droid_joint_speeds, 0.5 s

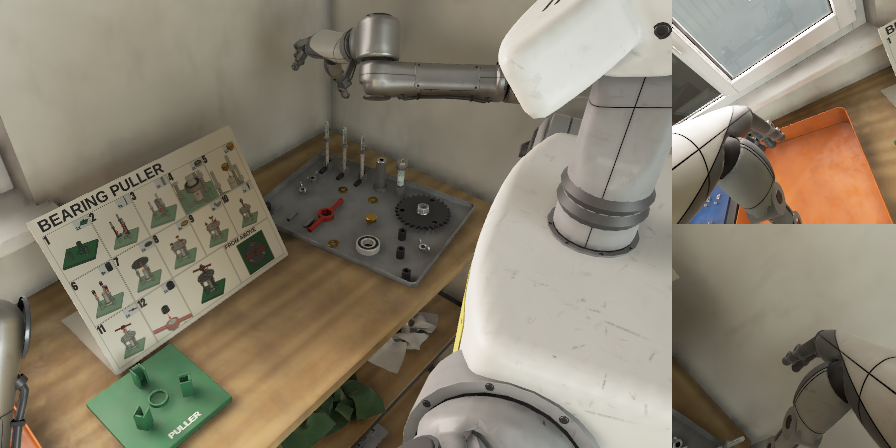R joints 3 79 -5 115 24 -62 46, 599 -619 314, 26 -42 -87, 92 -15 35, 104, tips 9 -10 133, 26 112 135, 6 113 135, -11 43 72. L joints 39 42 -11 127 41 -113 43, 608 290 331, 0 0 -100, -100 0 0, 104, tips 9 10 133, 25 -112 135, 6 -113 135, -11 -113 131. Torso joints 783. Base. Camera 88 408 854, 33 -70 -63, -91 -42 0

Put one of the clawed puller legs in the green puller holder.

[-0.14, 0.07, 0.30, 0.06, 0.60, -0.77, 0.91, 0.00, 0.000, 0.000, 0.000, 0.000, 0.000, 0.000, 0.000, 0.000, 0.000, 0.000, 0.000, 0.000, 0.01, 0.00, 0.00, 0.00, 0.01, -0.01, 0.00, 0.00, 0.000, 0.000, 0.000, 0.000, 0.000, 0.000, 0.000, 0.000, 0.000, 0.000, 0.000, 0.000, -0.003, 0.000, 0.000, 0.000]
